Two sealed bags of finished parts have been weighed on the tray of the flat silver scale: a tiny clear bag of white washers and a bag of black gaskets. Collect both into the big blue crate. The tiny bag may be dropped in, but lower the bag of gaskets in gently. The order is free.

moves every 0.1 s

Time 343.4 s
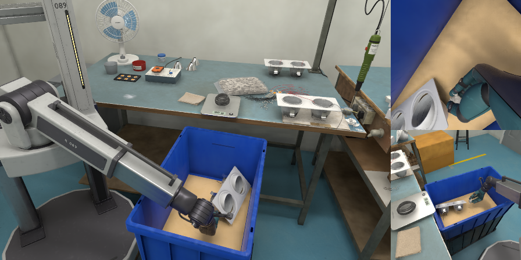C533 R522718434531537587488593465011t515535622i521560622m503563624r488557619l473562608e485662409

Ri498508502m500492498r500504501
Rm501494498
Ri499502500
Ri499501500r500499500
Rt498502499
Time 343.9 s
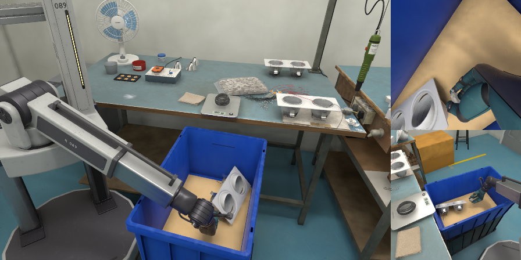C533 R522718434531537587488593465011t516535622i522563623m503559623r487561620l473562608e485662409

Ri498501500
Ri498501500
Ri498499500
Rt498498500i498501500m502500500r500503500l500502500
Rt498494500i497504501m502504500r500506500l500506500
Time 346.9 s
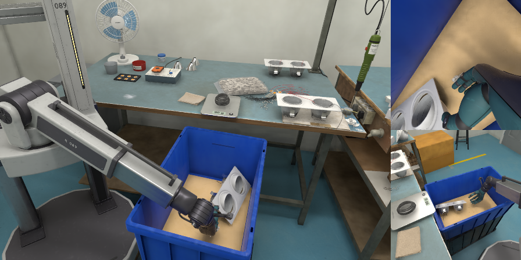C533 R522718434531537587488593465049t515514622i522576623m504579622r487580620l472581606e485662409

Rt500510500i499501500m500493500r500490500
Rt500509501m500493501r500489500l500493501
Rm501493501r500489500l500492501
Rt500505500m501491500r500489500l500490500
Rt500507500i499500500m500493500r500494500l500489500
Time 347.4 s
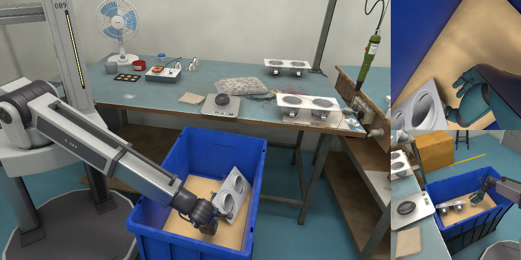C533 R522718434531537587488593465032t515525622i522581623m504564622r487563620l473567608e485662409

Rt500509500i499500500r500495500
Rt500509500i499500500m500497501l500498500
Rt500504498i500495500m500500501r500504500l500505500
Rt500501500i500498500m500501501r500499500l500499500
Rt499500500i500499500m500502501r500502500l500501500
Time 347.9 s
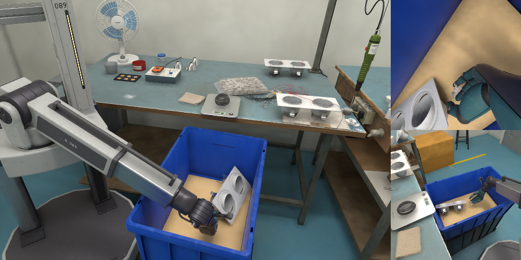C533 R522718434531537587488593465022t515533622i522583623m504558622r487561620l472564608e485662409

Rt500507498i499496500m500500501r500504500l500503500
Rt500501500i499497500m500502501r500499500l500498500
Rt500501500i499494500
Ri500492500
Ri500490500
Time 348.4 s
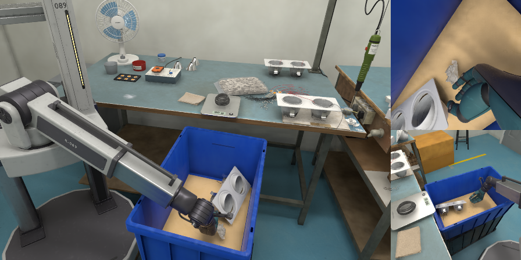C533 R522718434531537587488593465018t515536621i521578623m504559623r487560620l472562608e485662409

Ri500489500
Rt500504499i500499500m500498500r500502500l500503500
Rt501513495i500497499m500495498r500501500l500502500
Rt500499501i500496500m500501501r500499500l501500500
Ri500491500m500503501l500498500
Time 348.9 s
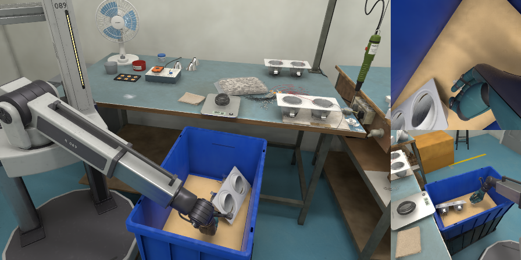C533 R522718434531537587488593465007t515541620i521569623m504557622r487561620l473563608e485662409

Ri500490500
Rt500504499i499497499m500498500r500497500l500497500
Rt500499500i499491498m500504501r500500499l501500500
Ri499490498r500501500l500501500
Ri499489498m500508502l500502500
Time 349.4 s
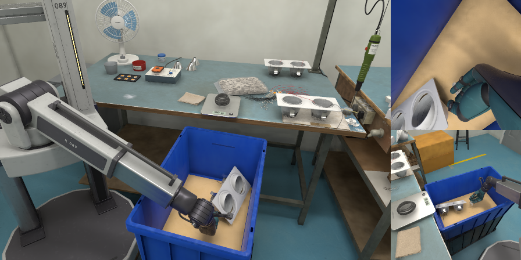C533 R522718434531537587488593465007t515537622i522565623m504553620r487560619l472562608e485662409

Ri499489498m499510503l499502500
Ri499488497m499511504
Ri499487497m499513505
Rm499514505
Ri498486497m499516506
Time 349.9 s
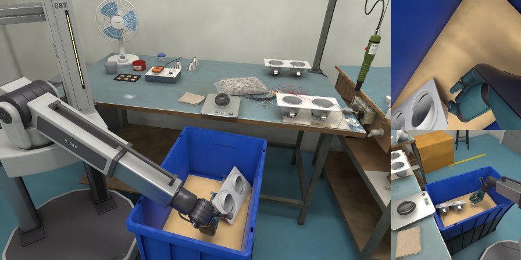C533 R522718434531537587488593465008t515536622i522565623m504553620r487560620l472563608e485662409

Ri498484496m499517506
Ri498484496m499518507
Ri498483496m500520507
Ri497482495m500521506
Ri497481495m500522506
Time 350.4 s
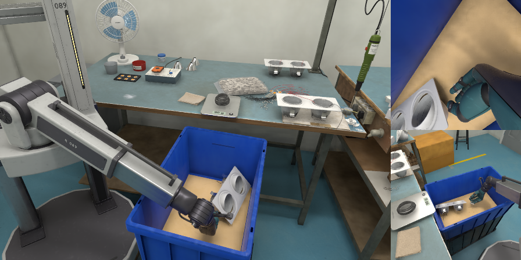C533 R522718434531537587488593465008t515536622i522564623m504554620r487560620l472563608e485662409

Ri497481494m500523506
Ri498479494m500524507
Rm500526507
Ri498476493m500527507
Ri498476493m500528508
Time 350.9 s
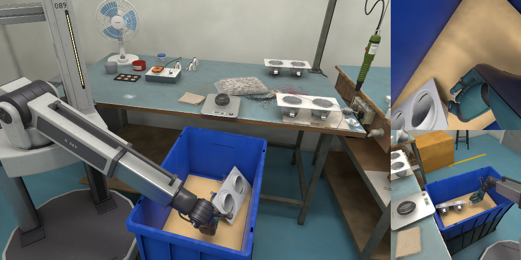C533 R522718434531537587488593465008t515536622i521563623m504554620r487560620l472563608e485662409

Ri498476492m499529507
Rm499530507
Ri497477492m499530506
Rm500531506
hold
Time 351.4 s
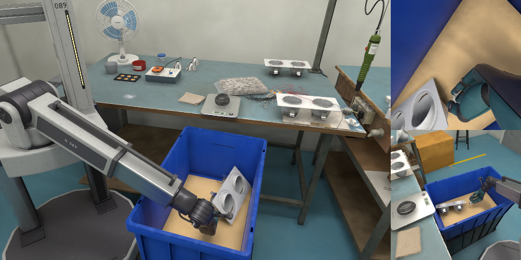C533 R522718434531537587488593465008t515536622i519564623m503555621r487560620l472563608e485662409

Rm501533507
Ri501474492m502534507
Rm502535507
Rm502536507
Rm502537506
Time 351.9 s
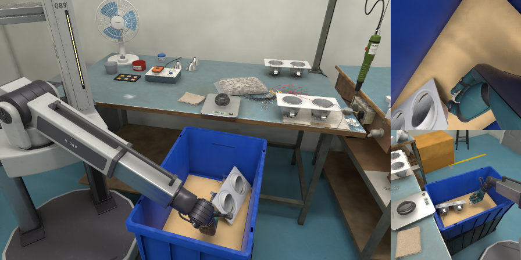C533 R522718434531537587488593465009t515536622i520564623m504555621r487560620l472563608e485662409

Rm503538506
Rm503539506
hold
hold
Ri500473491
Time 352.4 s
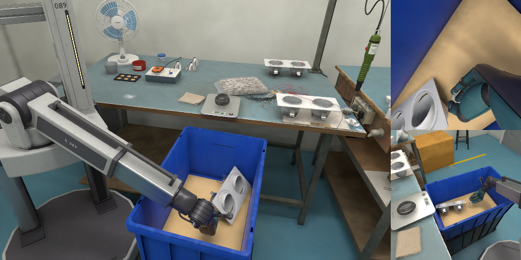C533 R522718434531537587488593465009t515536622i520564623m504555621r487560620l472563608e485662409

hold
Rm502539506
hold
hold
hold
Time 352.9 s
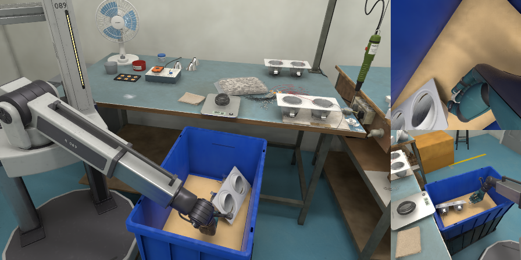C533 R522718434531537587488593465010t515536622i519567623m505555621r487560620l472563608e485662409

hold
Rm501540506
hold
hold
Rm500540507
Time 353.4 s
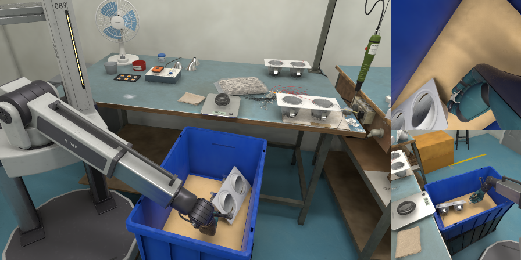C533 R522718434531537587488593465010t515536622i518567623m505554620r487560620l472563608e485662409

Ri502470491
hold
Rm499540507
Rm499540507
hold
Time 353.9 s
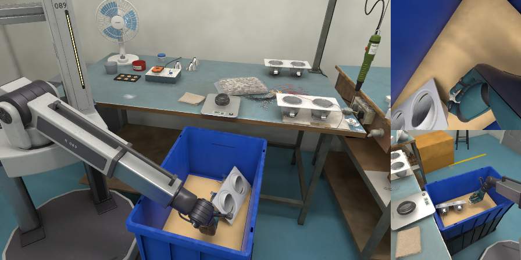C533 R522718434531537587488593465009t515536622i522563623m504556621r487560620l472563608e485662409

Ri498474491m499539506
hold
Ri496475491
Rm500525502
Ri497490495m500501500
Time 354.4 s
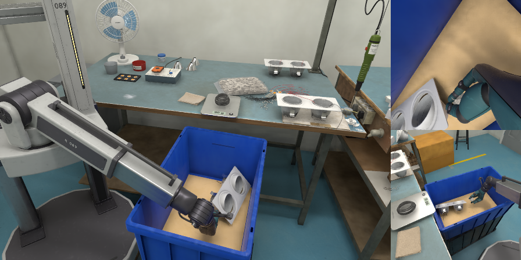C533 R522718434531537587488593465021t516531623i521542616m503593627r487560620l472563608e485662409

Ri499497499m500477499
Rt499507498i500501500m501470496
Rt499507498i501505502m501478496
Rt498508498i501506502m500488496
Ri501507502
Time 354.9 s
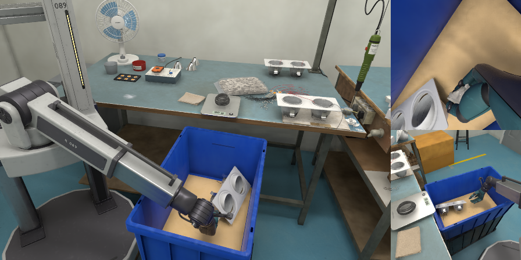C533 R522718434531537587488593465004t516535622i522547619m504561623r487560620l472563608e485662409

Rt498506498i500506502
Rt498505499i500508503
Ri500508502
Rt500499500i499508502
Rt501497501i498505501
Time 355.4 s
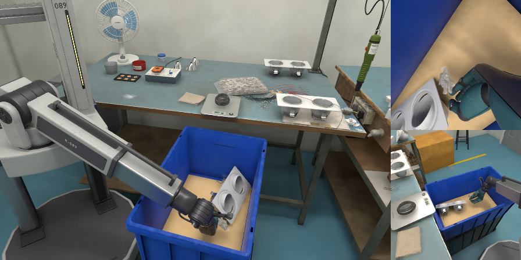C533 R522718434531537587488593465005t514539621i522562623m504557622r487560620l472563608e485662409

Rt501496501
Rm500504502
Ri499494499m500508503
Ri499494499m500507503
Ri500496499m500502501
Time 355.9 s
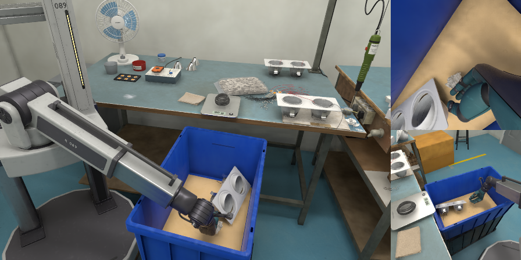C533 R522718434531537587488593465010t515536622i521560622m503563624r487560620l472563608e485662409

Ri500497499
Rm501497499
hold
Rm501499500
hold
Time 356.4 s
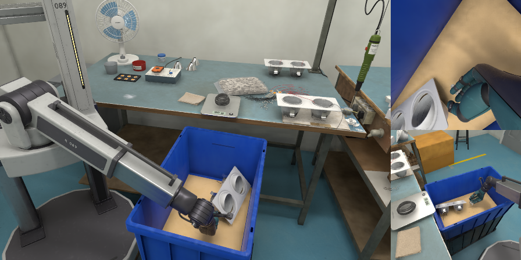C533 R522718434531537587488593465008t515536622i522564623m504554621r487560620l472563608e485662409

Ri499494499m500505502
Ri498491498m500508503
Ri498489498m500510504
Ri498486497m500512504
Ri499484497m500514505
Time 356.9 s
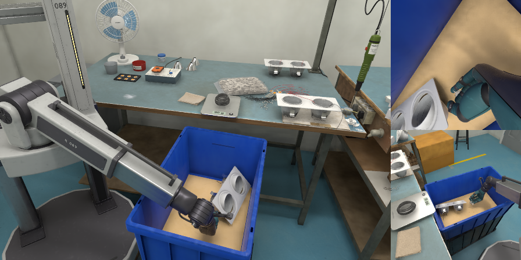C533 R522718434531537587488593465009t515536622i521568623m505552620r487560620l472563608e485662409

Ri499483496m500515505
Ri499482496m499516506
Ri498483495m499518506
Ri498481495m499520507
Ri498479494m499522507r500501500
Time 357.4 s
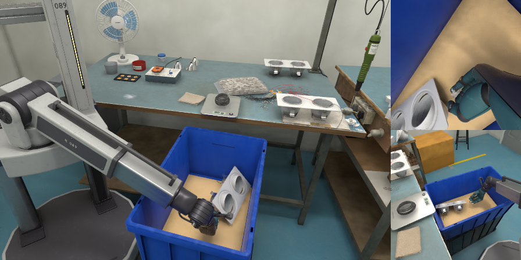C533 R522718434531537587488593465009t515536622i522567623m505552619r487559619l472563608e485662409

Ri498477494m499524508
Ri497476493m498526508
Rm499524507
Rm499525507
Rm499526507
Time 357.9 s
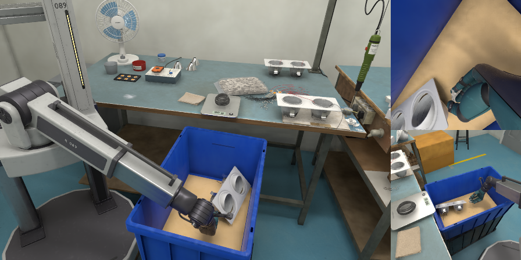C533 R522718434531537587488593465009t515536622i520565623m504555621r487560620l472563608e485662409

Rm500527507
Rm500528507
Rm500529507
hold
Rm501528506
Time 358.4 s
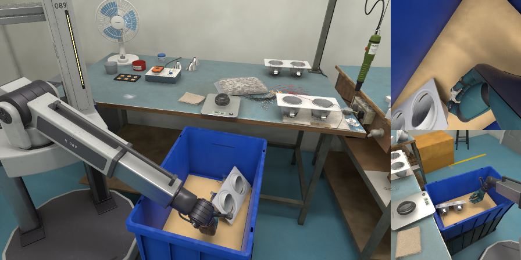C533 R522718434531537587488593465011t515536622i521567623m503558622r487560620l472563608e485662409

Ri499477494m501528506
Rm502528506
hold
Rm502518502
Ri500494497m500497499
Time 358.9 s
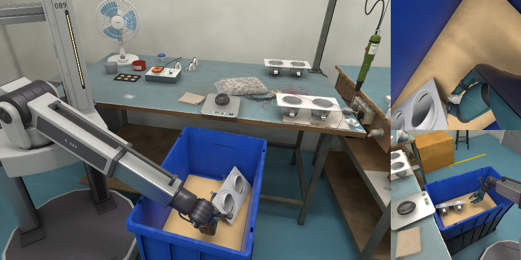C533 R522718434531537587488593465018t516532623i520547619m505585628r487560619l472563608e485662409

R499509497498500501500t500504499i500499499m499480496
R498521494494500503500i500503501m499478496
R497526492490500504500t499505498i500505501m499483496
R495523491486500505500t498505499i500506502
R495516491484501506500t497505499i501506502
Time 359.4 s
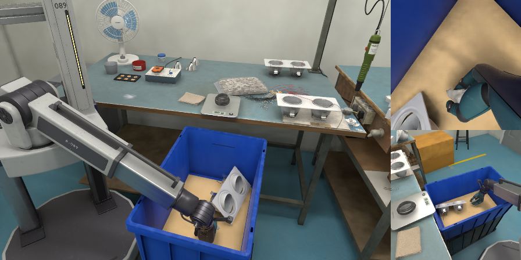C533 R520729430528553580482585450007t517535622i520554621m504561623r487560619l472563608e487667411

R495510491483501506500t497504499i501506501
R495505492482500506500i500504501
R495502492482500506500i500502500
R496501493482500506500t500499500i499499499
R497500494483500506500t501497500m501503501
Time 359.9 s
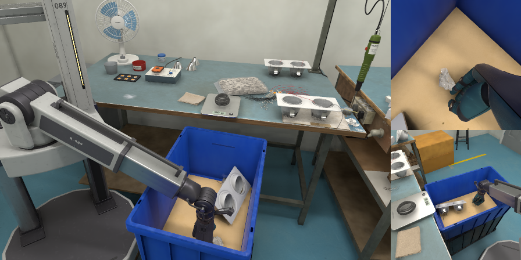C533 R518733426520579558473561426007t514538621i522564623m504555621r487560619l472563608e489665422

R497500495483500506500t501497501i499496499m501504502
R496501495482501506500i499494498m500508503
R497501496482501506500i499497499m500503501
R498500496482500507500i500496499m499500500
R499501496482500507500i500496499m500498500
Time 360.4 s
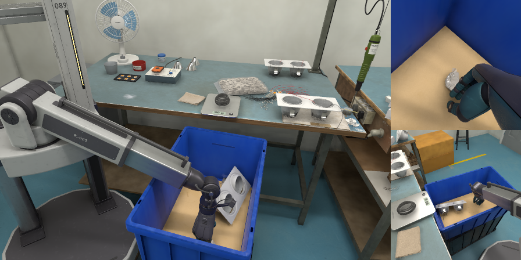C533 R516734422510595529468530410007t515535622i521555620m504561623r487560619l472563608e493665435

R499502497483500506500i500496499
R499502498483500506500i500496499
R499502498484500506500m500499499
R500501498489501504500i499498499
hold
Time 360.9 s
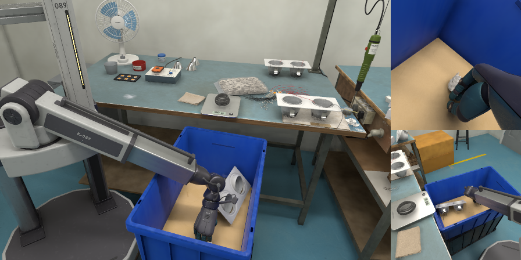C533 R515735420501600503466503406004t515535622i520550619m504558622r487560619l472563608e499671446

Rm500501500
Rm500502501
hold
Rm500503502
Ri500496499m501504502
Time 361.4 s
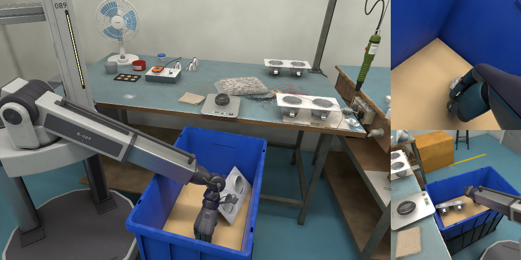C533 R515735420501600503466503406006t515535622i521555621m503558622r487560619l472563608e499671446

Ri499493498m501505502
Ri499491497
hold
Rm502506502
Ri497486496m502509503
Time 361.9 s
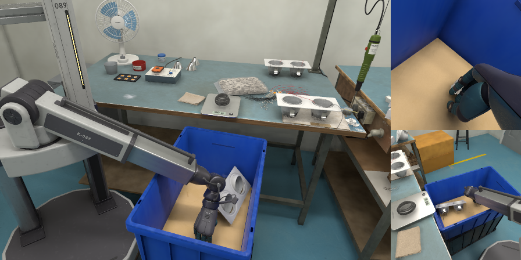C533 R515735420501600503466503406007t515535622i523561622m504553621r487560619l472563608e499671446

Ri496485495m501511503
Rm501513504
Rm500515505
Rm500519507
Rm500523508
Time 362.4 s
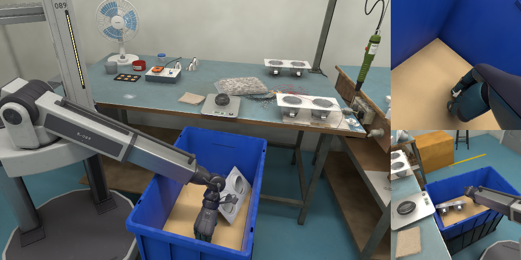C533 R515735420501600503466503406007t515535622i520565623m505549618r487560619l472563608e499671446

Rm499525509
Rm499527509
Rm499530509
Ri500480494m498531509
Rm498532509
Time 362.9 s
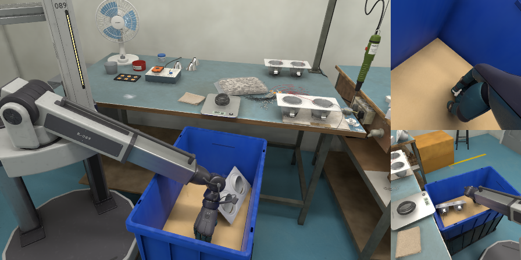C533 R515735420501600503466504406010t515535622i520567623m504553619r487560619l472563608e499671446

Ri500479494m498533509
Ri500478494m498534508
Rm498534508
Rm499534507
hold
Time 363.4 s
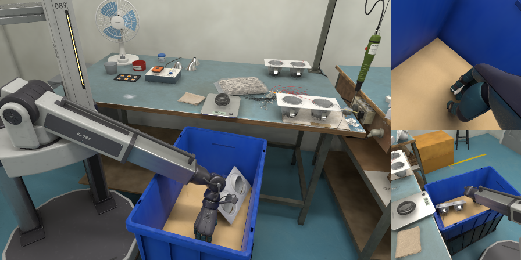C533 R515735420501600503466503406015t515535622i523570624m503561624r487560619l472563608e499671446

hold
Rm501522502
Rm501517501
Rm501502500
Rt499503499i500498499m501496500
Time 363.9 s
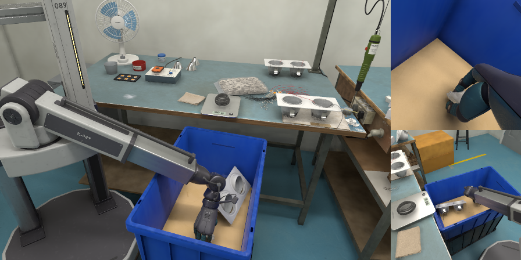C533 R515734420501600503466503406018t516533623i520548618m504584628r487560619l472563608e499671446

Rm501492499
Ri501500500m500489499
Rm500486498
Ri500502501m500488499
Rt500501500i500505502m500488498
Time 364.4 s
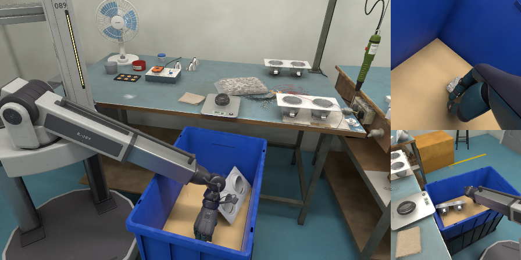C533 R515734420501600503466503406009t515536622i521549618m504570626r487560619l472563608e499671446

Rt499500500i500508503m500490497
Rt500499500i500509503m500490497
Ri500508502m501491497
Ri500507501m501491497
hold
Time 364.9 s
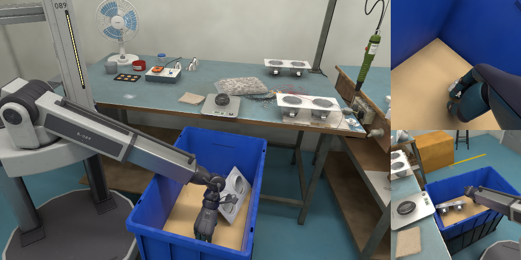C533 R515735420501600503466503406009t515535622i521555620m503562624r487560619l472563608e499671446

Ri499504501m501492497
Rt500501500i499503501m501492496
Ri499501501m501491496
Ri499499500m502493497
Ri499497499
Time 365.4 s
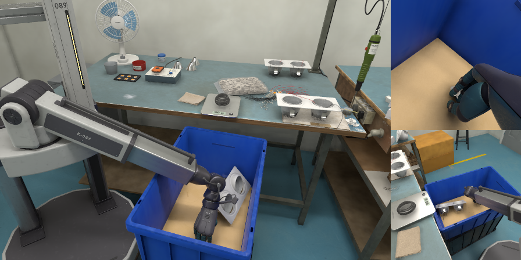C533 R515735420501600503466503406006t515536622i522557621m504556621r487560619l472563608e499671446

hold
Ri498495498m501498500
Ri497492498m501502502
Ri497489497m501506504
Ri498486496m500512506
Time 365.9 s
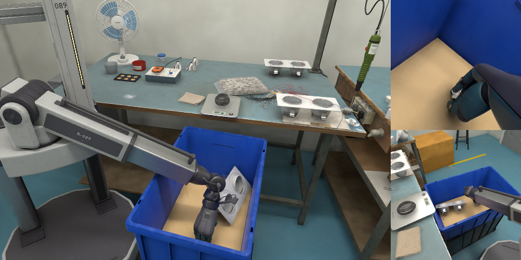C533 R515735420501600503466503406003t515536622i520563623m505546616r487560619l472563608e499671446

Ri499484495m500516507
Ri499483495m500519509
Rm500522510
Ri500483495m499525510
Rm499528510
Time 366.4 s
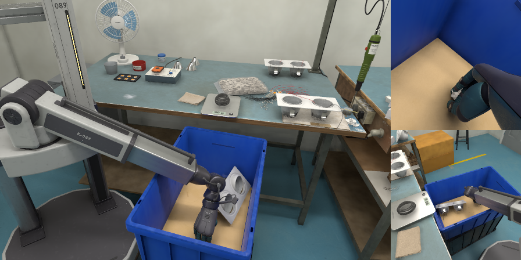C533 R515735420501600503466504406005t515536622i521565623m505548618r487560619l472563608e499671446

Rm499530510
Rm499531509
Rm499532509
Rm499532508
Ri497479494m499532507
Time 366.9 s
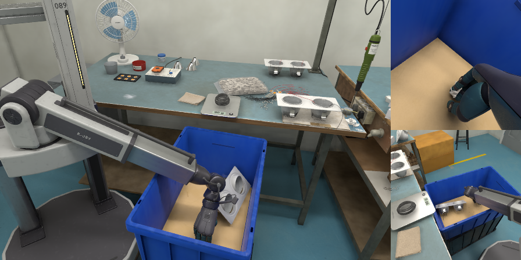C533 R515734420501600503466503406012t515536622i523565623m504560623r487560619l472563608e499671446

Rm499528505
hold
Rm500522504
Ri497483495m500519504
Rm500518504
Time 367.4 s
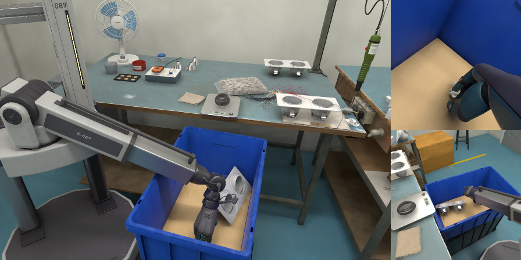C533 R515734420501600503466503406013t515536622i521563623m503565624r487560619l472563608e499671446

Rm501517504
Rm501516503
Rm502515503
Rm502514503
Ri499484495m502513503
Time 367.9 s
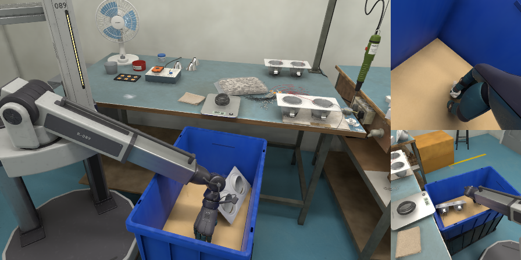C533 R515734420501600503466503406012t515536622i520562623m503564624r487560619l472563608e499671446

hold
Rm503512503
Rm503511503
Rm503510502
Ri499486495
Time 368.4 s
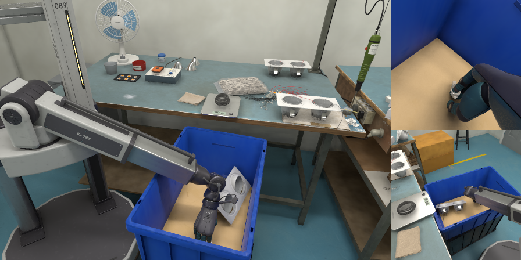C533 R515734420501600503466503406010t515536622i521559622m504563624r487560619l472563608e499671446

Rm502509502
hold
Rm502509503
Rm502508503
hold
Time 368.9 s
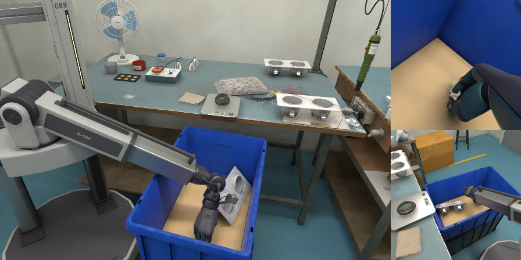C533 R515734420501600503466503406009t515536622i521557621m504562624r487560619l472563608e499671446

Rm502507502
Ri499489496
Rm501506502
Ri498489496m501506502
hold
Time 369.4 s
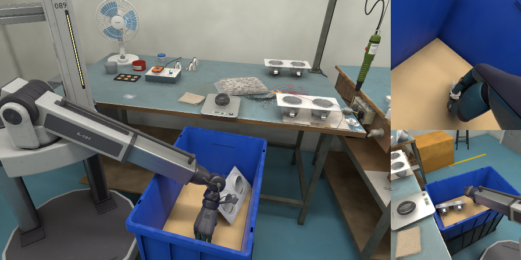C533 R515735420501600503466503406007t515536622i520554620m504562624r487560619l472563608e499671446

Rm501505502
hold
hold
Rm501505502
Ri500494498
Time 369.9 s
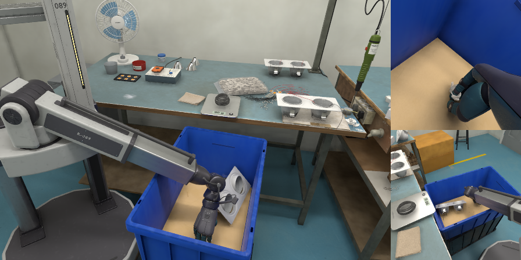C533 R515735420501600503466503406005t515536622i520552620m504560623r487560619l472563608e499671446

Rm501505501
Ri500495498
Rm501505501
hold
Ri500496498m501504502
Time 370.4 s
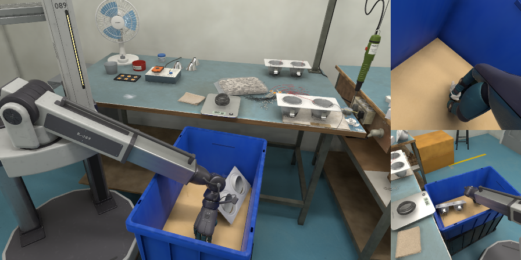C533 R515735420501600503466503406005t515536622i521552620m504561623r487560619l472563608e499671446

hold
Ri499495498
Ri499493498
Ri499492497
Ri499495498m501503501
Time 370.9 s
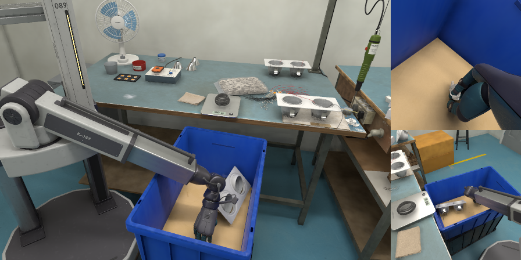C533 R515735420501600503466503406005t515536622i521551620m504561623r487560619l472563608e499671446

hold
Ri499497499
Rm500503502
Ri499497499
Ri499497499m500502501
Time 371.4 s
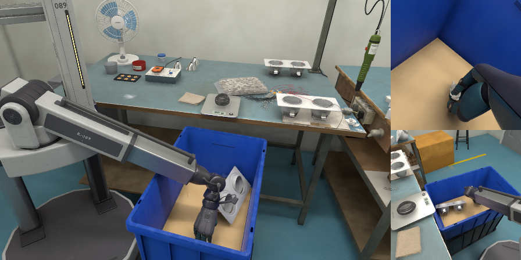C533 R515735420501600503466503406005t515536622i521552620m504561624r487560619l472563608e499671446

Ri499498499
hold
Ri499498499m501502501
Ri499499499
Rm501501500
